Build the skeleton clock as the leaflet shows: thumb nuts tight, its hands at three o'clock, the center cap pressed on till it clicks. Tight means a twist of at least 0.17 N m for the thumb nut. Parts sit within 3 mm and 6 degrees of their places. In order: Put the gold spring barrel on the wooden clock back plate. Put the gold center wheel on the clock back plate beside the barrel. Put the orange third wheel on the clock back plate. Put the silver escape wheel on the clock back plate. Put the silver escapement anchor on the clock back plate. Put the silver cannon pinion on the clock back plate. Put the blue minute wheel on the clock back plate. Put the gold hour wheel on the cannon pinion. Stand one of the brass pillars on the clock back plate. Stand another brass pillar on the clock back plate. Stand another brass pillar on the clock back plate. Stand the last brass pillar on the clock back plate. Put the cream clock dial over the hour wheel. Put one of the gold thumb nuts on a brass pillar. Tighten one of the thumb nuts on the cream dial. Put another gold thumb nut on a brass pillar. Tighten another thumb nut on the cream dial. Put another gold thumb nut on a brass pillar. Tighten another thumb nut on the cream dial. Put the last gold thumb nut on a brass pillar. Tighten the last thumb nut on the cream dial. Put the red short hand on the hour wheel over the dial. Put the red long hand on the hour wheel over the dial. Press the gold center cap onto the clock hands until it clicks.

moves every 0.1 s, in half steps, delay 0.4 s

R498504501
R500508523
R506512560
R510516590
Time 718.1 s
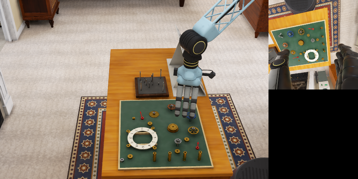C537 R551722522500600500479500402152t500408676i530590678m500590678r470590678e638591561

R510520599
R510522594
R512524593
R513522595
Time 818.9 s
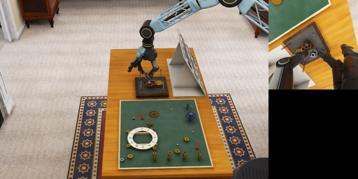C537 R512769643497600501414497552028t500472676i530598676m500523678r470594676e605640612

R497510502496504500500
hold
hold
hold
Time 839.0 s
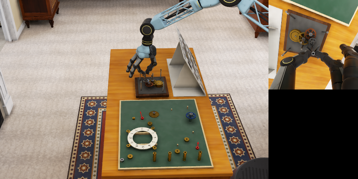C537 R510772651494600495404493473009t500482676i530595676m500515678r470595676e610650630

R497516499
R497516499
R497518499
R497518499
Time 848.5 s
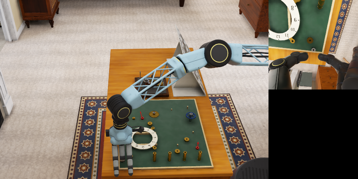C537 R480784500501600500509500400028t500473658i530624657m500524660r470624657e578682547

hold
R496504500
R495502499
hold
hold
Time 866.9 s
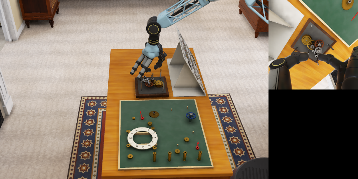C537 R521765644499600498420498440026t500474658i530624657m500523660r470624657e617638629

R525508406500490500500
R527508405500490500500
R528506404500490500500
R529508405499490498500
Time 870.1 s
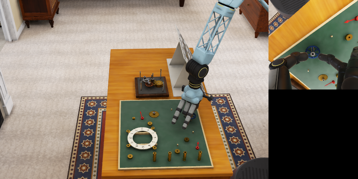C537 R568784568499600498441498419028t500473658i530624657m500525660r470624657e615614593

hold
hold
hold
R497502499
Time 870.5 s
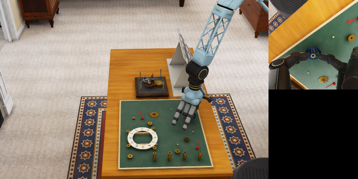C537 R568786569499600498441498419028t500473658i530624657m500525660r470624657e614615593

Rt500502499i500499501m500497499r500498502
Rt500502500i500500499m500499500r500501500
R497504499t500501500m500499500
Rt500502499i500499501m500497499r500497503
Rt500501500i500503497m500499500r500499500
Rm500498500r500501499
Ri500504496m500500501
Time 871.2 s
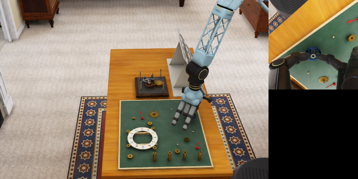C537 R568786568499600498441498419026t500474657i530622659m500524660r470625657e614615593

Rt500503501m500496501
Rt500504500m500496500
Rt500505500m500495500
Rt500504500m500495500
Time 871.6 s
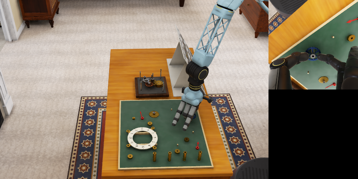C537 R568786568499600498441498419023t500475658i530620661m500522660r470622660e614615593

Rt500503500m500495500
Rt500503500m500495500
Rt500499500m500499500
Rt500501499i500503497m500497498r500501499
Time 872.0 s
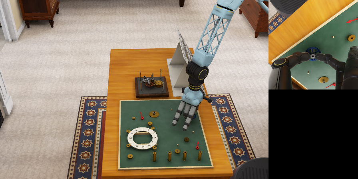C537 R568786568499600498441498419013t500480658i530620661m500516660r470622659e614615593

Rt500502498i500499501m500495497r500497503
Rt500503498i500495504r500492506
Rt500504498i500493505m500494498r500491507
Ri500492506m500495498r500492506
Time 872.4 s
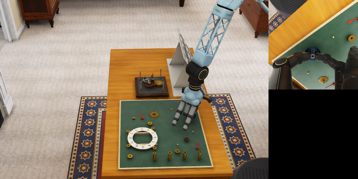C537 R568786568499600498441498419011t500480658i530620661m500514660r470622659e614615593

Ri500492505r500492505
Ri500492505m500495498r500492505
Rr500493504
Ri500494503r500493504
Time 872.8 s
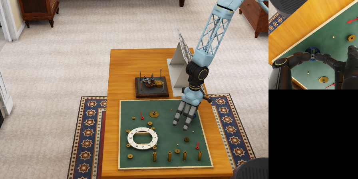C537 R568786568499600498441498419009t500481657i530612667m500513660r470612667e614615593

Ri500494503r500494503
R497496499i500494503r500494503
R497488499i500494503r500495502
R497482502
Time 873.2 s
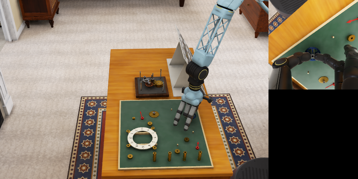C537 R568786568499600498441498419009t500481657i530604672m500513660r470604672e614615593

R497482502t500503499i500498501
R497482502t500504499m500496498
R498480501i500499500
R500466500m500495498r500499500
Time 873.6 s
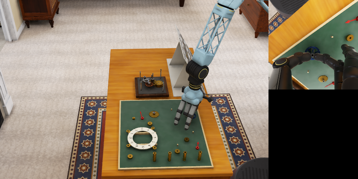C537 R568783568499600498441498419006t500482657i530597675m500511659r470597675e616613593

R498454501i500499500r500499501
R498464501t500504498i500499500r500499501
R498486501
hold
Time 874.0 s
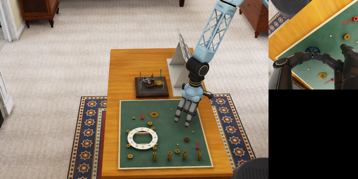C537 R568778568499600498441498419006t500483658i530596676m500512660r470596675e620610594

R497504499
hold
hold
hold
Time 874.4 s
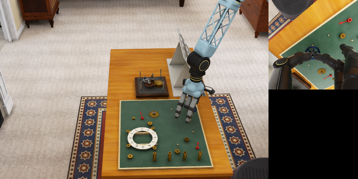C537 R568773568499600498441498419005t500483658i530595676m500512660r470595676e623607594

hold
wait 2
R493498509
R490490518
R483484529
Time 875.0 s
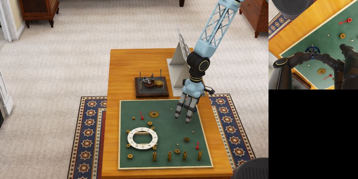C537 R568773568499600498441498419005t500483658i530595676m500512660r470595676e623607594

R476480538
R471480548
R467480555
R463482559
R463484559
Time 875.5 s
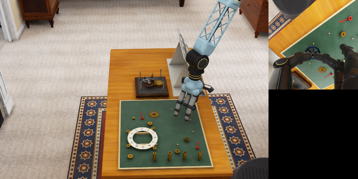C537 R566771572499600498441498419005t500483658i530595676m500512660r470595676e625607598

R463482559
R464480561
R464480561
R467482562
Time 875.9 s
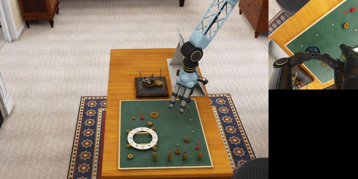C537 R560766583499600498441498419005t500483658i530595676m500512660r470595676e628608605

R468484559
R467484557
R467482557
R464482557
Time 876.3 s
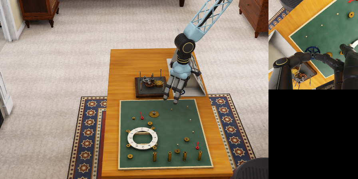C537 R552761596499600498441498419005t500483658i530595676m500512660r470595676e630610611

R464482557
R464484557e513508525
R463488559
R464496561
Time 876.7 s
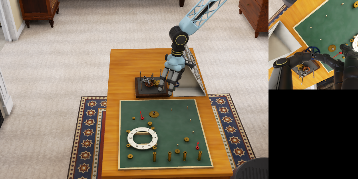C537 R546757608499600498441498419005t500483658i530595676m500512660r470595676e630612616

R464504564
R464508564
R463506567m500494497r500499500
R463504567
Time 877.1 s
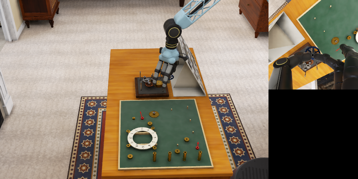C537 R540754618499600498441498419005t500483658i530595676m500512660r470595676e630617622

R463504567503500501500
R464506564
R463506562
R463506559501500502500
